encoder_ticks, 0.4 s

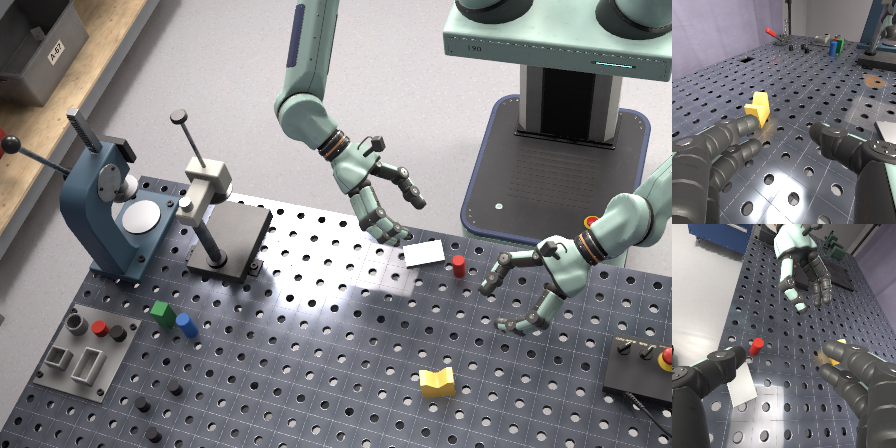R joints 8 42 -3 80 24 65 -61, 741 -166 185, 26 74 -63, 94 -5 33, 85, tips 0 -55 177, 15 53 178, -15 53 178. L joints 27 67 45 77 -5 17 10, 848 34 118, 54 -72 -44, -80 -61 1, 56, tips 0 40 177, 15 -38 178, -15 -38 178. Torso joints 529. Camera 1543 216 1492, -48 -32 -82, -32 93 -17
2144,2528,2012,2953,2323,2785,1356,85,0,-55,177,15,53,178,-15,53,178,2354,2810,2565,2927,1996,2239,2166,56,0,40,177,15,-38,178,-15,-38,178,529

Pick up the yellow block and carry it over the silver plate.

2139,2557,2033,2997,2559,2597,1405,86,0,-55,177,15,53,178,-15,53,178,2312,2704,2471,3012,2038,2185,2267,56,0,41,177,15,-38,178,-15,-38,178,530
